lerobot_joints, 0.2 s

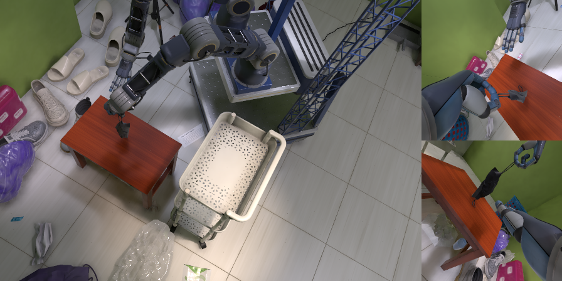R joints 7 66 7 105 -64 -41 8, 713 -22 448, 14 20 -97, 58 78 24, 25, tips 46 87 62, 22 120 81, 4 129 86, -15 122 82. L joints 15 51 4 84 28 40 -86, 768 205 591, -16 20 -97, -59 77 25, 0, tips 14 -33 91, 16 -43 92, 6 -38 54, -8 -36 48. Torso joints 257. Camera 794 878 1842, -25 -35 -90, -95 28 16
{"right_j1.pos": 7.4, "right_j2.pos": 65.6, "right_j3.pos": 6.6, "right_j4.pos": 104.7, "right_j5.pos": -64.5, "right_j6.pos": -41.1, "right_j7.pos": 8.4, "right_grip.pos": 31, "right_thumb_x.pos": 46.2, "right_thumb_y.pos": 87.1, "right_thumb_z.pos": 62.3, "right_index_x.pos": 22.0, "right_index_y.pos": 120.5, "right_index_z.pos": 81.1, "right_middle_x.pos": 3.5, "right_middle_y.pos": 128.5, "right_middle_z.pos": 85.8, "right_ring_x.pos": -15.0, "right_ring_y.pos": 121.8, "right_ring_z.pos": 81.8, "left_j1.pos": 14.8, "left_j2.pos": 50.6, "left_j3.pos": 3.5, "left_j4.pos": 83.7, "left_j5.pos": 28.2, "left_j6.pos": 39.6, "left_j7.pos": -86.4, "left_grip.pos": 0, "left_thumb_x.pos": 14.4, "left_thumb_y.pos": -33.1, "left_thumb_z.pos": 91.1, "left_index_x.pos": 16.0, "left_index_y.pos": -42.7, "left_index_z.pos": 91.9, "left_middle_x.pos": 5.6, "left_middle_y.pos": -37.7, "left_middle_z.pos": 54.1, "left_ring_x.pos": -8.3, "left_ring_y.pos": -35.7, "left_ring_z.pos": 48.2, "t1.pos": 257.5}

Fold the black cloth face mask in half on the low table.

{"right_j1.pos": 7.4, "right_j2.pos": 65.6, "right_j3.pos": 6.6, "right_j4.pos": 104.7, "right_j5.pos": -64.5, "right_j6.pos": -41.1, "right_j7.pos": 8.4, "right_grip.pos": 31, "right_thumb_x.pos": 46.3, "right_thumb_y.pos": 87.0, "right_thumb_z.pos": 62.3, "right_index_x.pos": 22.0, "right_index_y.pos": 120.4, "right_index_z.pos": 81.2, "right_middle_x.pos": 3.4, "right_middle_y.pos": 128.7, "right_middle_z.pos": 85.6, "right_ring_x.pos": -14.9, "right_ring_y.pos": 121.8, "right_ring_z.pos": 81.8, "left_j1.pos": 14.8, "left_j2.pos": 50.6, "left_j3.pos": 3.5, "left_j4.pos": 83.7, "left_j5.pos": 28.2, "left_j6.pos": 39.6, "left_j7.pos": -86.4, "left_grip.pos": 0, "left_thumb_x.pos": 15.4, "left_thumb_y.pos": -38.4, "left_thumb_z.pos": 88.4, "left_index_x.pos": 16.8, "left_index_y.pos": -38.2, "left_index_z.pos": 89.2, "left_middle_x.pos": 5.5, "left_middle_y.pos": -37.2, "left_middle_z.pos": 54.5, "left_ring_x.pos": -8.3, "left_ring_y.pos": -35.7, "left_ring_z.pos": 48.1, "t1.pos": 257.5}
